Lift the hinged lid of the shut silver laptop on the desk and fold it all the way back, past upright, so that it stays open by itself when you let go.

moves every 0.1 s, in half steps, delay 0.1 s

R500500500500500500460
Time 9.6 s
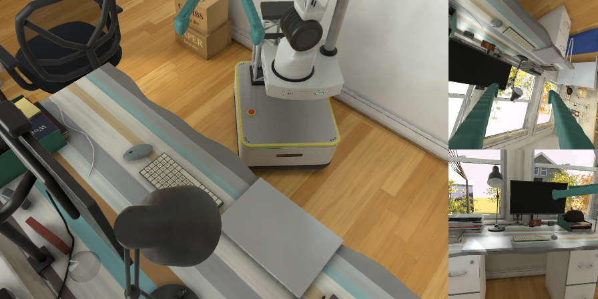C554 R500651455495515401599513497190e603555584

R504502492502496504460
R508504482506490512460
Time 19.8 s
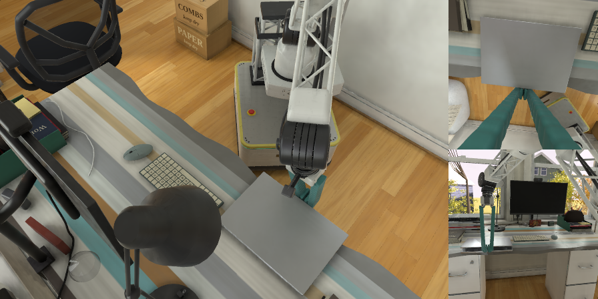C554 R566737376522595523427500569000e566593470

hold
R500500500
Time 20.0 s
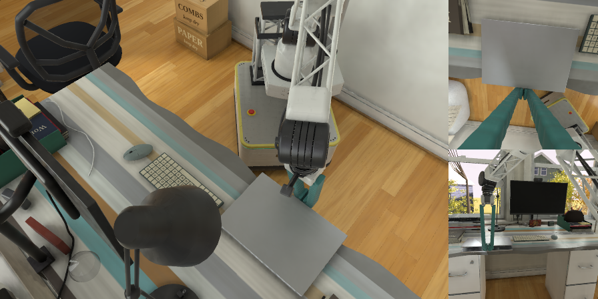C554 R566737375522595522427500569000e566593470

R502500500498500504500
R504502502488500512500
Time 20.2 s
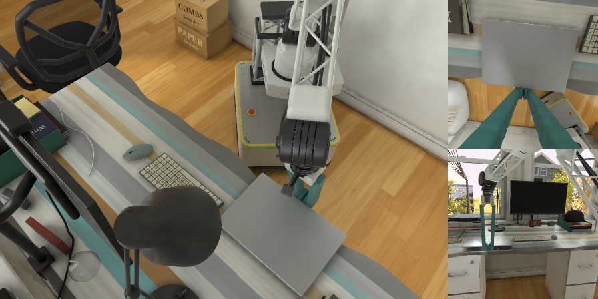C554 R566737375520595522427500569000e567593471

R506502504477500521500
R504498506471500527500
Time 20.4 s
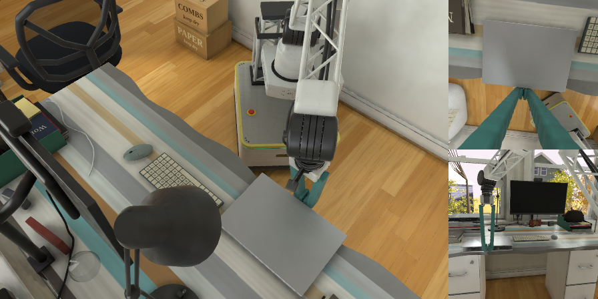C554 R567738376514598515427500569000e571587478

R502502502469500529500
R500502500469500529500
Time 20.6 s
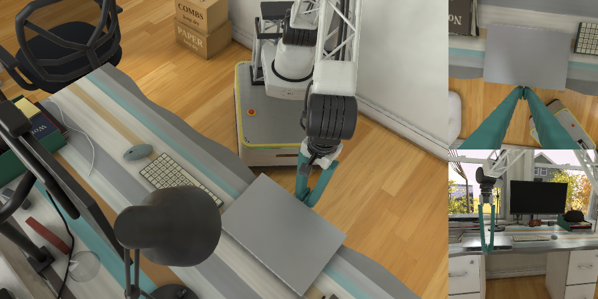C554 R567738376504600504427500569000e577580488

R500502498469500529500
R496500496469500529500
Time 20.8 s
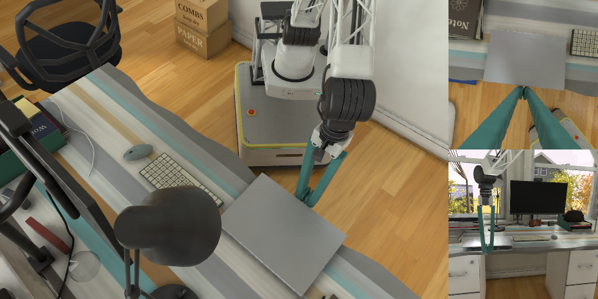C554 R567739376493600493427500569000e582575497

R494500494469500527500
R494502494471500527500
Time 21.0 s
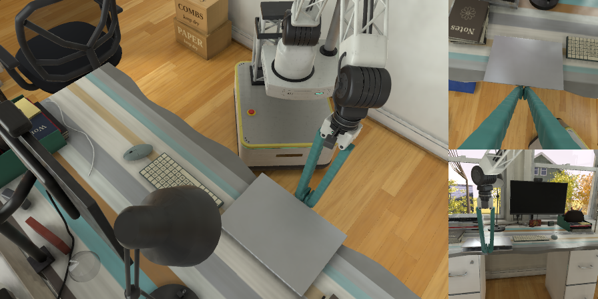C554 R566739375483597483427500569000e586571504

R494500494473500525500
R496482492482498517500
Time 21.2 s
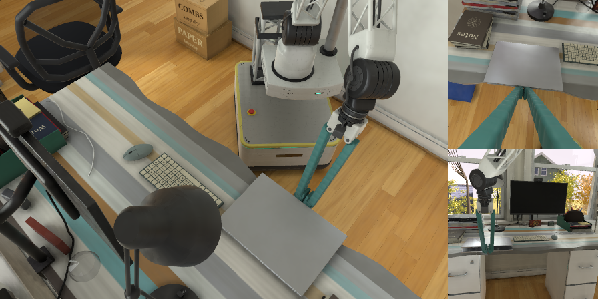C554 R565739374475593473427500569000e589569509

R494462492
R490454492496500504500
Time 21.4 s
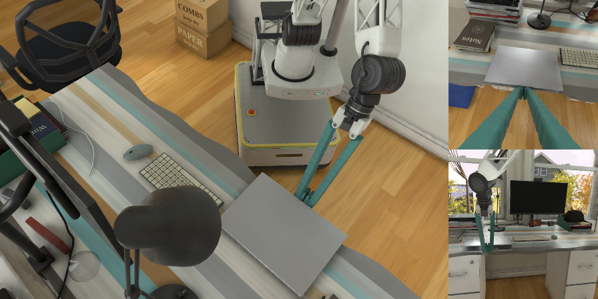C554 R565735374472591470427500568000e590567512

R488456490494500504500
R486452488492500508500
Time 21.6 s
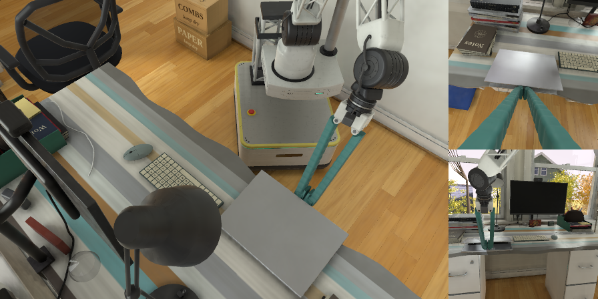C554 R564731373471590468427500568000e590566515

R482446484492500510500
R481442479
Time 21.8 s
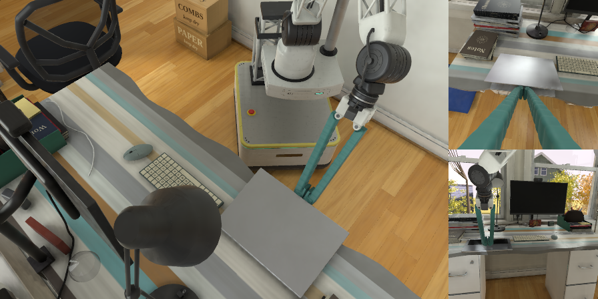C554 R562726371468588465427500568000e591565517

R477438475
R471436469
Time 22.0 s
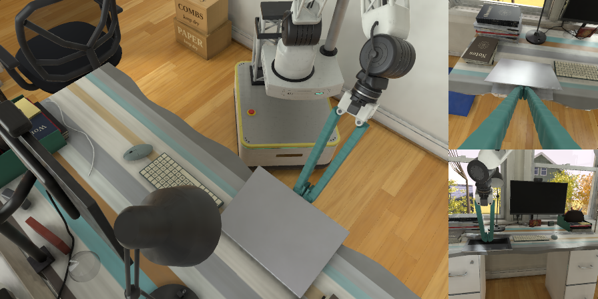C554 R560719369467588465427500568000e590565518

R467438465
R465442463
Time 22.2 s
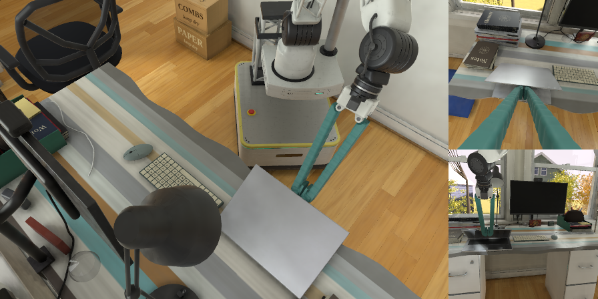C554 R557713365467588465427500568000e589565518

R467448461500500500500
R465454461502500498500
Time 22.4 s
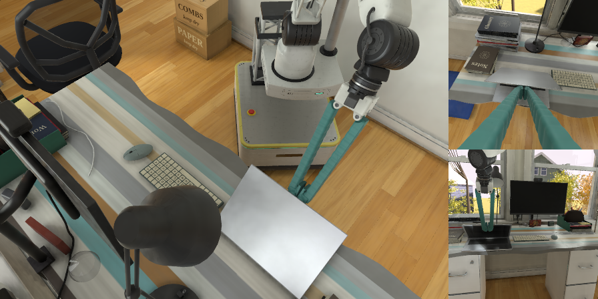C554 R553707361468588466427500568000e587566517

R463460459502500496500
R459462457502500496500
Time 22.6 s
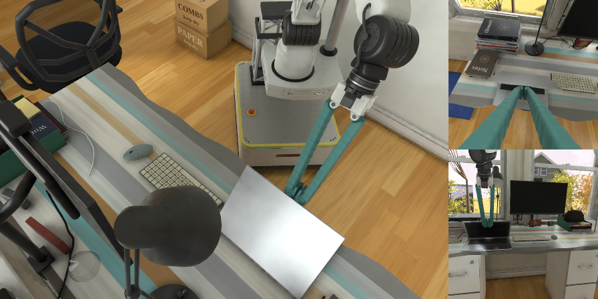C554 R549702357470589467427500568000e585567513

R457466455504500496500
R455472453504500498500
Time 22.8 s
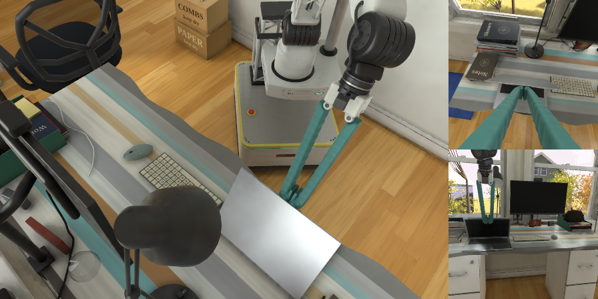C554 R545698352471591469427500568000e583569509

R455478453504500498500
R455484453504500496500
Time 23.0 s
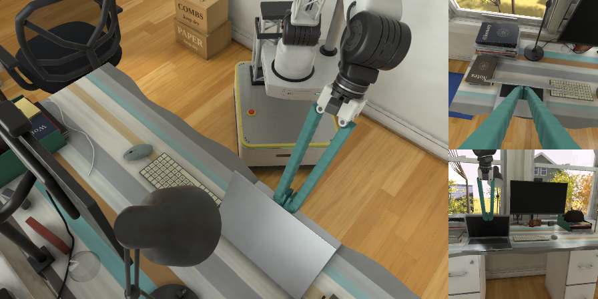C554 R540695348473592471427500568000e581571503

R455488453504500496500
R455494451502500496500
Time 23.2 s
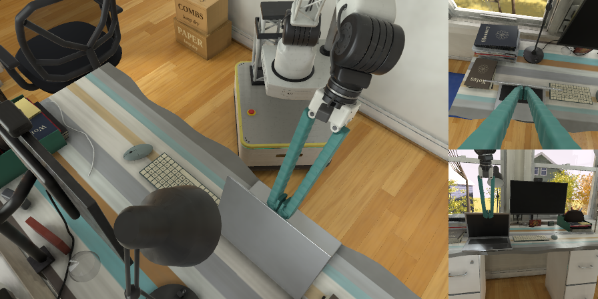C554 R536694343475593473427500568000e578575497

R455496451502500496500
R455498451502500498500
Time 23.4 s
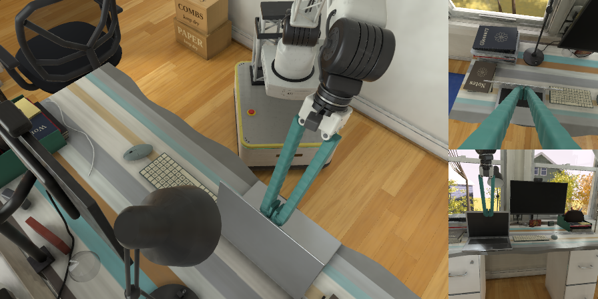C554 R531693338477594474427500568000e574578491

R457502455
R461504459
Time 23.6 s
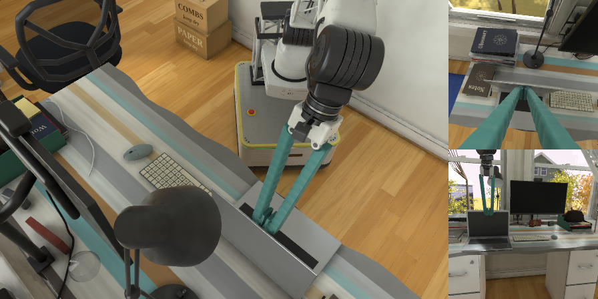C554 R527693333477594475427500568000e572582485

R465504463
R477504477
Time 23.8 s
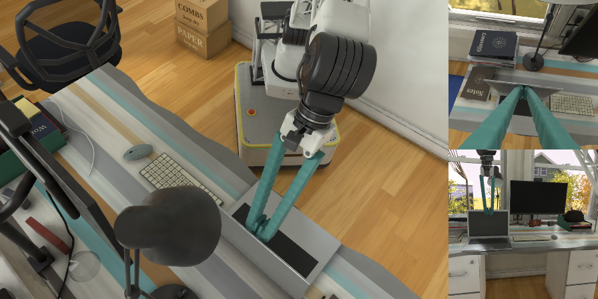C554 R523693329477594475427500568000e570585481

hold
hold
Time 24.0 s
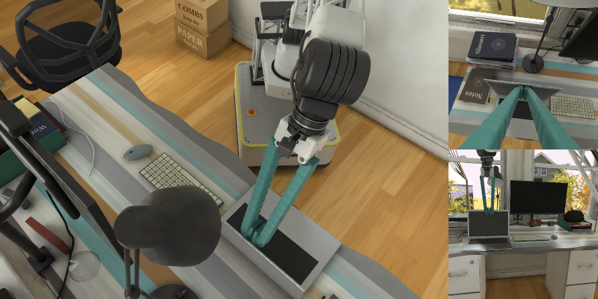C554 R521693328477594475427500568000e569586480

hold
R490502486
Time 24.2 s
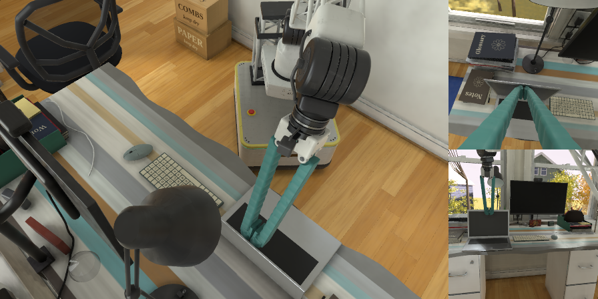C554 R522694328476594475427500568000e569585481

R481506473
R477510471
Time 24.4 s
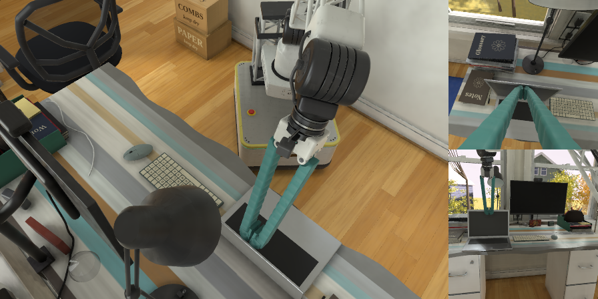C554 R519694325476594475427500568000e568587478

R483508478
R488504484
